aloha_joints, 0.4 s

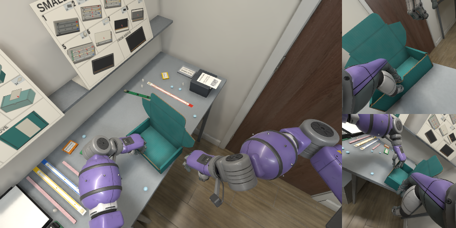R joints 99 25 -78 122 50 -90 69, 427 36 993, -6 -2 -100, 92 38 -7, 35, tips 15 22 124, 21 72 125, 4 72 125, -12 72 122. L joints 84 28 -42 45 90 -79 -76, 622 191 900, 4 -10 -99, -21 97 -10, 0, tips 16 -42 123, 21 -55 125, 4 -53 125, -12 -51 122. Torso joints 448. Base. Camera 305 187 1620, 51 -23 -83, -40 -92 0
[1.471, 0.485, -0.738, 0.792, 1.573, -1.378, -1.329, 0.00, 0.016, -0.042, 0.123, 0.021, -0.055, 0.125, 0.004, -0.053, 0.125, -0.012, -0.051, 0.122, 1.724, 0.431, -1.369, 2.132, 0.864, -1.578, 1.211, 0.36, 0.015, 0.022, 0.124, 0.021, 0.072, 0.125, 0.004, 0.072, 0.125, -0.012, 0.072, 0.122, 0.448, 0.000, 0.000, 0.000]

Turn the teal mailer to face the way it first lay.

[1.402, 0.572, -0.780, 1.010, 1.532, -1.187, -1.012, 0.00, 0.019, -0.069, 0.109, 0.020, -0.039, 0.118, 0.005, -0.045, 0.121, -0.011, -0.046, 0.120, 1.740, 0.435, -1.385, 2.132, 0.871, -1.566, 1.220, 0.37, 0.015, 0.022, 0.124, 0.021, 0.072, 0.125, 0.004, 0.072, 0.125, -0.012, 0.072, 0.122, 0.448, 0.000, 0.000, 0.000]
